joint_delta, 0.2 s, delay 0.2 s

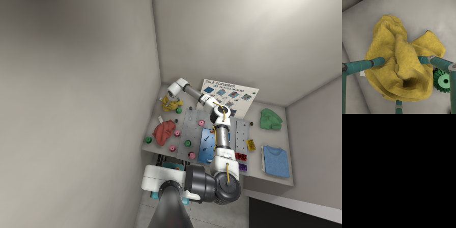R joints 74 7 -90 60 -111 68 21, 640 106 833, 22 10 -97, -80 -56 -24, 73, tips 0 -40 199, 37 21 199, -39 23 200. Torso joints 418. Base. Camera 45 6 1920, 40 7 -92, 16 -99 0

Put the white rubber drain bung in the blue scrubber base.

R500500500500500500500486t500508500i494497500m505496500 B500500500
